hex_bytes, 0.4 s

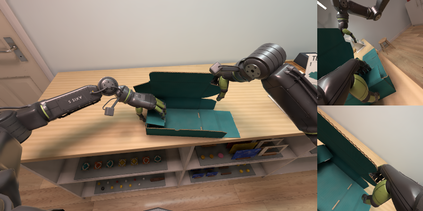R 224 356 418, 0 100 5, -9 -5 99, 50, tips 15 14 124, 21 79 125, 4 80 125, -13 80 122, -27 82 109. L -23 465 376, 30 96 0, -96 30 1, 69, tips 15 -5 125, 21 -88 125, 3 -89 125, -12 -89 122, -27 -90 109. Base. Head 12 46. Camera 1383, 0 72 69, 100 0 0

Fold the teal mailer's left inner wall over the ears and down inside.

7FC7FE8008008008007C18008008008008008008008008008008008008008008008077FE8356E28077FF4A980080080080080080080480E7FF800800800800800800800800800800800
